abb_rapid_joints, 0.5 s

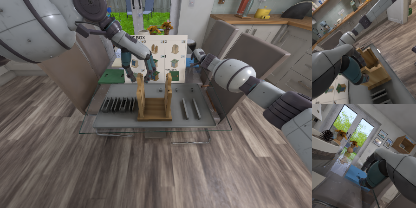R joints 105 34 -69 57 11 -22 62, 1146 -304 56, 63 1 -77, 77 1 63, 30, tips 21 33 153, 30 83 155, 6 83 154. L joints 124 48 -74 109 111 -71 -29, 659 68 211, -1 0 -100, 0 100 0, 32, tips 22 -32 154, 30 -85 155, 6 -84 155. Torso joints 279. Base. Head 0 46. Camera 260 0 469, 69 0 -72, 0 -100 0
T_ROB_R: MoveAbsJ [104.8,33.9,-69.2,57.1,11.1,-22.4,62.5], vmax, fine, tool0;
T_ROB_R: g_MoveTo 30.3;
T_ROB_R: Set_thumb [21.5,32.7,153.4];
T_ROB_R: Set_index [30.2,83.4,155.0];
T_ROB_R: Set_middle [5.7,83.4,154.0];
T_ROB_L: MoveAbsJ [124.2,47.9,-74.1,109.3,111.3,-71.4,-28.8], vmax, fine, tool0;
T_ROB_L: g_MoveTo 32.3;
T_ROB_L: Set_thumb [21.7,-31.8,153.5];
T_ROB_L: Set_index [29.6,-84.6,154.7];
T_ROB_L: Set_middle [6.1,-84.4,154.6];
Set_torso [279.4];
Set_base [0.0,0.0,0.0];
Set_head [0.1,46.0];

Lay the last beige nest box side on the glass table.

T_ROB_R: MoveAbsJ [121.1,44.4,-86.9,69.6,53.0,-29.2,38.2], vmax, fine, tool0;
T_ROB_R: g_MoveTo 30.2;
T_ROB_R: Set_thumb [21.3,32.7,153.4];
T_ROB_R: Set_middle [5.7,83.3,154.0];
T_ROB_L: MoveAbsJ [124.2,47.9,-74.1,109.2,111.3,-71.4,-28.8], vmax, fine, tool0;
T_ROB_L: g_MoveTo 13.4;
T_ROB_L: Set_thumb [21.8,-41.7,153.5];
T_ROB_L: Set_index [29.5,-73.7,154.8];
T_ROB_L: Set_middle [6.1,-74.5,154.7];
Set_base [-0.1,0.0,0.0];
